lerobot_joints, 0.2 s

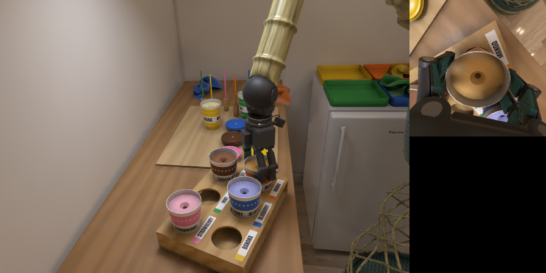R joints 135 -8 37 109 -36 -35 36, 600 135 918, 0 0 -100, -47 88 0, 85. Torso joints 633. Camera 555 854 1438, 23 -84 -49, -97 -22 -8
{"j1.pos": 135.5, "j2.pos": -8.2, "j3.pos": 37.1, "j4.pos": 109.2, "j5.pos": -36.4, "j6.pos": -35.2, "j7.pos": 35.9, "grip.pos": 76, "t1.pos": 633.0}

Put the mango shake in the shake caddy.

{"j1.pos": 135.3, "j2.pos": -8.4, "j3.pos": 37.0, "j4.pos": 109.1, "j5.pos": -36.4, "j6.pos": -35.0, "j7.pos": 35.9, "grip.pos": 71, "t1.pos": 633.1}
